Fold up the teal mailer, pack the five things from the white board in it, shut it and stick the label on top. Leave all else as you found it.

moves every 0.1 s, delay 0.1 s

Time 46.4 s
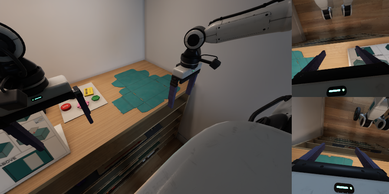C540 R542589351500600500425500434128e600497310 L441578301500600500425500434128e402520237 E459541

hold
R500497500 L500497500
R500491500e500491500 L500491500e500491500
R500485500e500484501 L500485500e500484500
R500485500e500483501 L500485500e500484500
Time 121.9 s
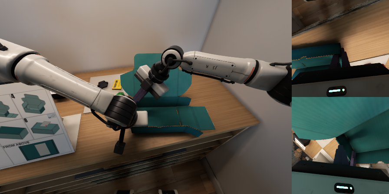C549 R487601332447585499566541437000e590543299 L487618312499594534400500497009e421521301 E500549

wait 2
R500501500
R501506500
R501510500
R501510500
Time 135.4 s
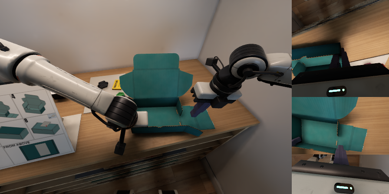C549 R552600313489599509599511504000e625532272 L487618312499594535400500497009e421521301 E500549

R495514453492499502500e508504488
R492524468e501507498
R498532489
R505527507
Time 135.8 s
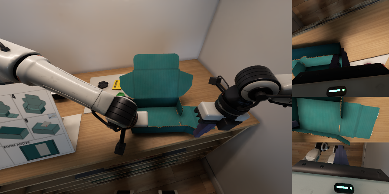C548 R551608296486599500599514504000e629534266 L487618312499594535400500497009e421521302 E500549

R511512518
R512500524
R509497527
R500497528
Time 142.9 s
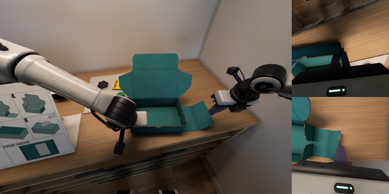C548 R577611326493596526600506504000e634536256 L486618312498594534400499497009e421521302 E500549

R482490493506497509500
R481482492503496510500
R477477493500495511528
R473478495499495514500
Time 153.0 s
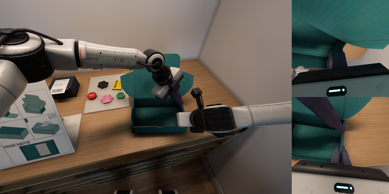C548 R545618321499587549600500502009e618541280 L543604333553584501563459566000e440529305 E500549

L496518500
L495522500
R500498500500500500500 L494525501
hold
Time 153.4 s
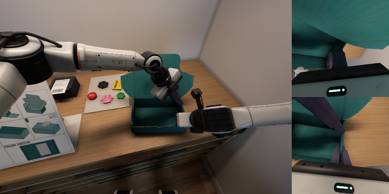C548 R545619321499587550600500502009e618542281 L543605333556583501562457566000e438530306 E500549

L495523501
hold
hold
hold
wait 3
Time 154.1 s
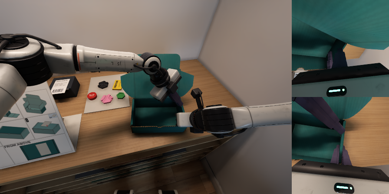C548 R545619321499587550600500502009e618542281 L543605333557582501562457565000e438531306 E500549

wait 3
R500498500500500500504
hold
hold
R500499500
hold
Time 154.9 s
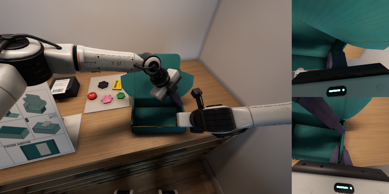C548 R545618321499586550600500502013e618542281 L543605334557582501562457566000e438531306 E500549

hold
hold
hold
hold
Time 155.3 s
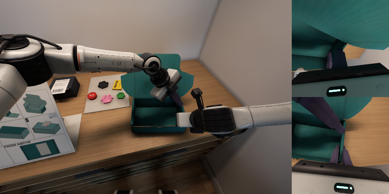C548 R545618321499586550600500502013e618542281 L543605334557582501562457566000e438531306 E500549

hold
hold
hold
R501502503
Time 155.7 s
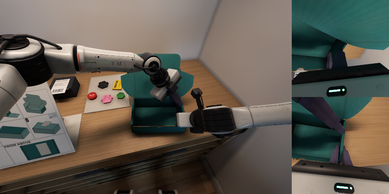C548 R545618321499586550600500502013e618542281 L543605334557582501562457566000e438531306 E500549

R501503504
hold
hold
R501501501500500500487 L495512500
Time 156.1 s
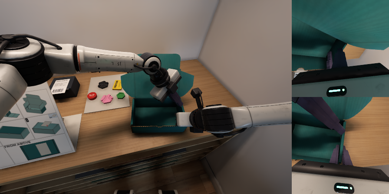C548 R545618321499586550600500502013e618542281 L543605334557582501562457566000e438531306 E500549

L494500500
L491483499502502505500
L488465498505505504500
L474472496508511505500
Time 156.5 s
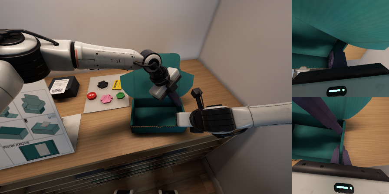C549 R544618321499586550600500502009e618542280 L541602333553585501564459565000e437527305 E500549

R500500499 L462487494511516506500
R502500495500502500500 L456494493513518507500
R505500490500505500500 L456495492514519507500e468483489
R506500488500506500500 L456495493514519508500
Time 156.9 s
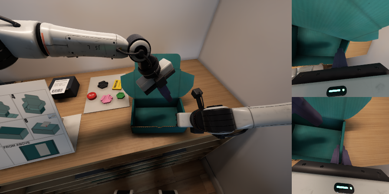C549 R545618320499586550600500501009e618542280 L526594330547588505579456543000e426519302 E500549

R505500489500505500517 L456496493513519508500
R503500494500503500500 L456496493513519507500
R501501497 L455495494512518507500
L449496496507515505500
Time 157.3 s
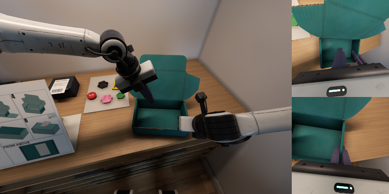C549 R547618316503587550600500494009e618543280 L507591327540591512591459508000e411513296 E500549

R500497500498500500500 L444498497503510503540
R500476501491500500500 L445500493502505508540
R501455500485501501514e504465498 L451500488505500516540e485484482
R504455499483506505500e507468493 L456499487507497522540e501474490
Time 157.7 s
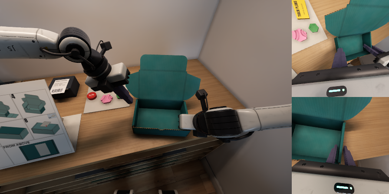C549 R547614316503589545600500493026e619540279 L484590325534593514594467490008e394514285 E500549

R508467501485512509500e511481487 L458497492508495524540e509475496
R511481503487517512500 L459494510506494517540e504484495
R513489503489520513500 L460492529503494509540
R513493504490522513500 L462491542501495504540
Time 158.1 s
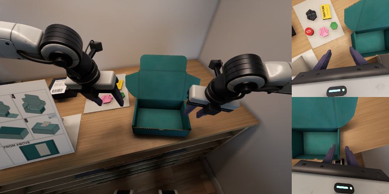C548 R550599316496597524597509477040e623530274 L465589324505597525600496494087e393505281 E500549

R514494505490522514500 L468491545500496502521
R514493505490522514500 L481495529
R514492505490522513500
R514492504490522513500
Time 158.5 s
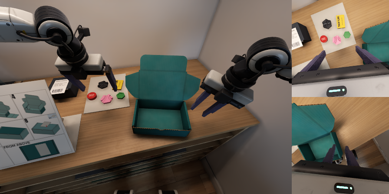C549 R556595318482598512580522444040e629532265 L452585340500597525600500499128e391507280 E500549

R514493505491522513500
R513493507491522513500
R512492507490522514500
R511493508490522514500
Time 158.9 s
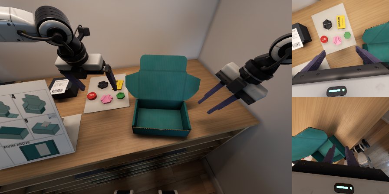C549 R562592320465594507551525418040e633533257 L452585340500597526600500499128e391507280 E500549

R510493510490522513500
R508494511490522513500
R507494513490521514500
R505495515489521514500
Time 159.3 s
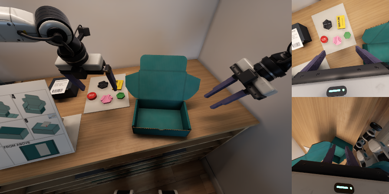C549 R567589324449585508516518403040e635535252 L452585340500597526600500499128e391507280 E500549

R503495517488520515500
R501496519488519515500
R500496521489520515500
R498497522489520515500
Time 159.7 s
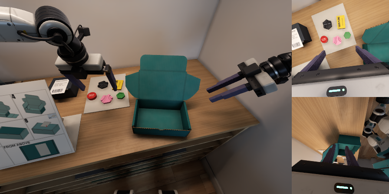C549 R568587332433574512483500401040e635536252 L452585340500597526600500499128e391507280 E500549

R498497523488520515500
R498497524488520515500e499500504
R498498524489520515500e499500503
R498497524489520515500e499505502
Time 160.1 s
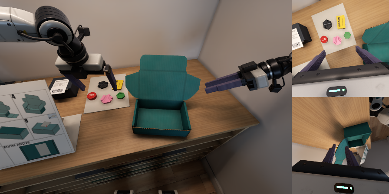C549 R567585342423560522457476413040e635538254 L452585340500597526600500499128e391507280 E500549

R499498522489518514500e499507501
R500499514493511509500e499504502
R500500505498504503500
L500500500
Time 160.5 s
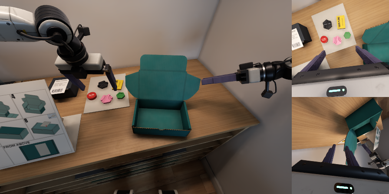C549 R567584350419549533444454431040e634539255 L452585340500597526600500499128e391507280 E500549

hold
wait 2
R499499499
R499498498
R499499498
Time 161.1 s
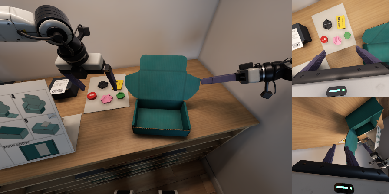C549 R567584351419549534444455431040e634539255 L452585340500597526600500499128e391507280 E500549

hold
hold
R481501499501493505508 L503510522500500500460
R462502498503486509500 L506519543500501500460e522508523
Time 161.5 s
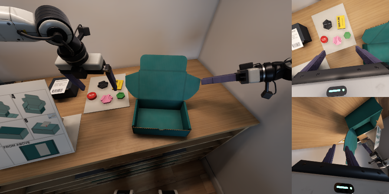C549 R567584350419549534444455431040e634539254 L452585340500597526600500499128e391507280 E500549

R457504500503482511500 L507525551500502500460
R461503500502481511500 L507524551500502500460
R465502500501483510500 L508523550501502500476
R469502501500486508500 L508523551501502500500
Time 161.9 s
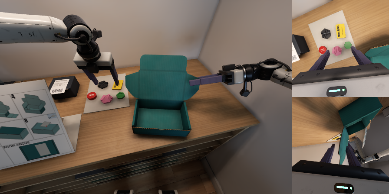C549 R550585350407534513470451418048e627546268 L455594360500597525600500497088e402513291 E500549

R471502501500488507500 L507523551501502499500
R474501501500490506460 L507521547501502499500
R484501501500494504460 L505513529
R495500500500498502460 L502504511
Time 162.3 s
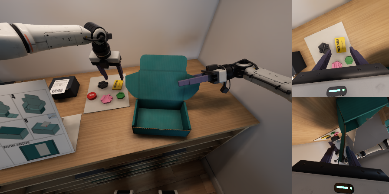C549 R537586350403524495492449415048e615552281 L458604381502597524600499494079e419525301 E500549

R500499499500500500462
hold
R500500501
hold
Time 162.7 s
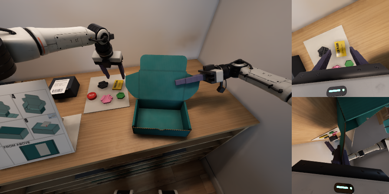C548 R536586350403522493494449414003e613553283 L458605384502597525600500494079e421526302 E500549

hold
R500500500 L500514500
L499527501
L499532501
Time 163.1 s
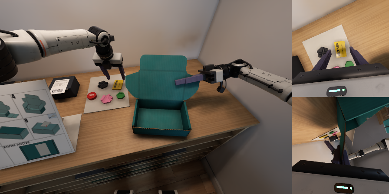C548 R536586350403522493494449414003e613553283 L458609384502597525600500494079e421527302 E500549

L500527502
L500520501
L500513500501500501460
L500507500501500500460
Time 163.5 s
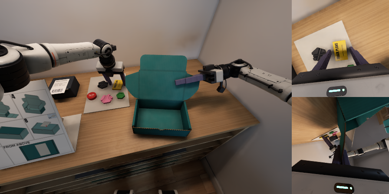C549 R536586350403522493494449414003e613553283 L458620385502597526600500494079e423534303 E500549

L500502500500500500460
hold
hold
L500499500500500500460
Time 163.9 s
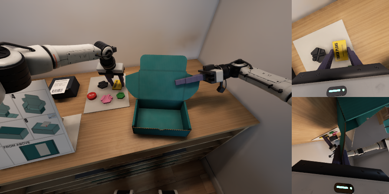C549 R536586350403522493494449414003e613553283 L458621385501597526600500494054e423535303 E500549

L500495500500500500490
L500473500500500500490
L501449499500500500490
L502441490500501500500e487462492
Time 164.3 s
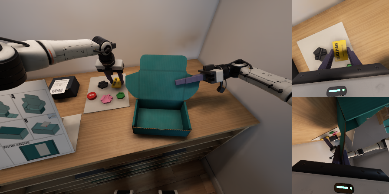C549 R536586350403522493494449414003e613553282 L458613385501597526600500494054e423532303 E500549

L505449477
L507468461499501500500
L510487447499502500500
L511497440499503500500
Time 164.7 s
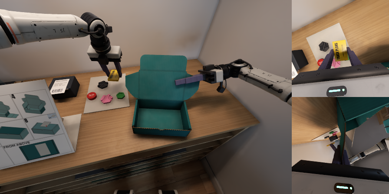C549 R536586350403522493494449414003e613553283 L461594372502596527600500492054e414517298 E500549

L512499437499503500500
L512500437498502500500
L512500437498502500500e485487485
L512500437499503500500e488486486
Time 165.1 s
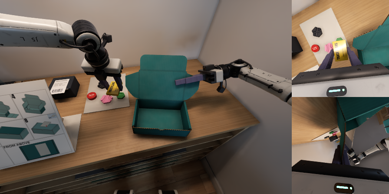C549 R536586350403522493494449414003e613553283 L466593345503596527599500489054e402510290 E500549

L514500437499503500500
L521500441498503500500
L531501448498504500500
L545503467499507500500e535491517
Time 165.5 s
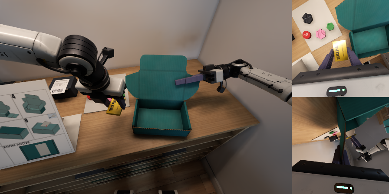C548 R536586350403522493494449414003e613553283 L473593319504596527599501484054e400505286 E500549

L557505487499510500500e550495524
L564505500499511499500e555503525
L565505505499511499500e555507521
L564505507500510499500e555509516
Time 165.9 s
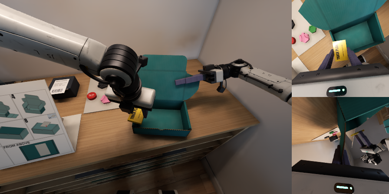C549 R536586350403522493494449414003e613553283 L497595314507597525595501470054e419503295 E500549

L565505508500510499500e554512512
L565505509501510498500e553514508
L562505508501510498500e549515504
L540503505
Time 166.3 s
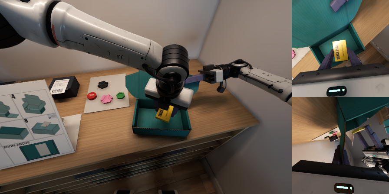C549 R536586350403522493494449414003e613553283 L525597317510597523590501456054e444507300 E500549

L515501502500502499500
L502500501500501499500
hold
L500502501
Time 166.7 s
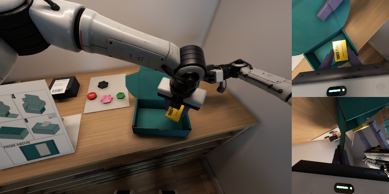C549 R536586350403522493494449414003e613553283 L532597318512597523588500453054e452510301 E500549

L501518500
L502537500
L503546500
L504545500500501499500
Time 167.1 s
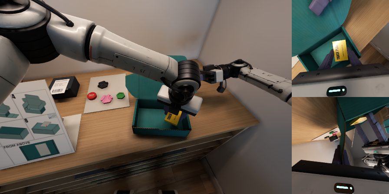C549 R536586350403522493494449414003e613553283 L533608318512597522588500453054e454515302 E500549

L502534499
L501521499501500500514
L500509500501500500510
L500503500
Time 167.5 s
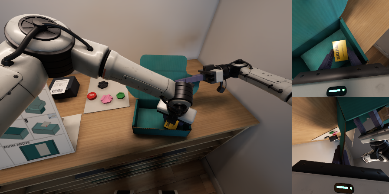C549 R536586350403522493494449414003e613553283 L534621318512597523588500452054e457523303 E500549

hold
hold
hold
L500496500
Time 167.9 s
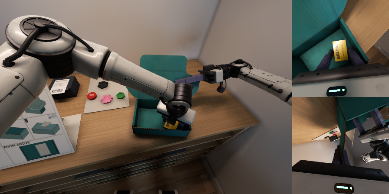C549 R536586350403522493494449414003e613553283 L534622318513596523588500452064e457524303 E500549

L500475500
L498451501
L487444503500498500500e480466495
L473452505499496501500
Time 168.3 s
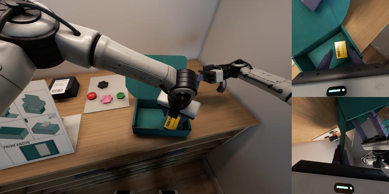C549 R536586350403522493494449414003e613553283 L533607318513596524588500452064e455518302 E500549

L457470508499494501500
L444489511499492500521
L436499512499490500500
L436500513499490501500
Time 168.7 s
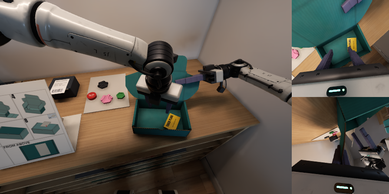C549 R536586350403522493494449414003e613553283 L512596322511597524592499462064e437508300 E500549

L436500513499490501500e450496486
L436500514499490501500
L439500519500490501500
L443500527500491501500
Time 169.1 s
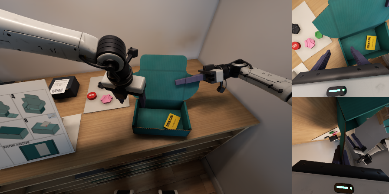C549 R536585350403522493494449414003e613553283 L485596329507597524597499476085e414507295 E500549

L449500537499492501500
L455500544499493501500
L460500549500493501500e494507499
L462500551501494501500e500507503
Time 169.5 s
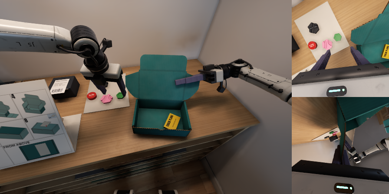C549 R536585350403522493494449414003e613553283 L463596346504597524599499487085e400511289 E500549

L462499552501494501500e504509506
L462500552500493500500e508510508
L462499552500493500500e513513512
L464501550501494501500
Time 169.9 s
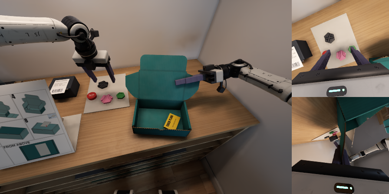C549 R536586350403522493494449414003e613553283 L446596368501597523600499497085e402515292 E500549

L471516541501495501500
L480532529501497501500
L490526515
L498510505
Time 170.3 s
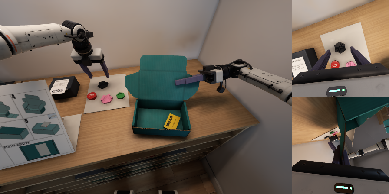C549 R536586350403522493494449414003e613553283 L434605383499597523600500503085e410525298 E500549

L502500501
hold
L501500501
hold
L501506501
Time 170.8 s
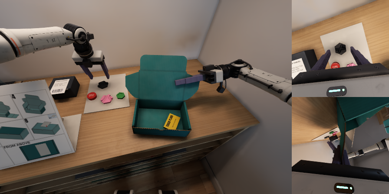C549 R536586350403522493494449414003e613553283 L435605384499597524600500503085e410526298 E500549

L500519501500501500500
L500528501500502500500
L500530500500502500500
L500525500501502500500
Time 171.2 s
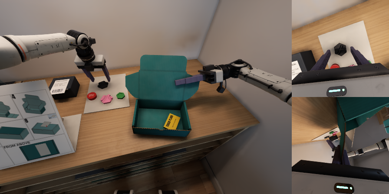C549 R536586350403522493494449414003e613553283 L435612384499597524600500502085e411530299 E500549

L499518500
L499510500500500500460
L500504500500500500460
L501501500500500500460
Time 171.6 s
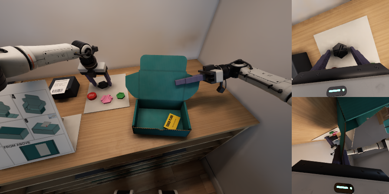C549 R536586350403522493494449414003e613553283 L434621384500597524600500500085e412534299 E500549

hold
hold
L500500500500500500460
L500500500500500500490
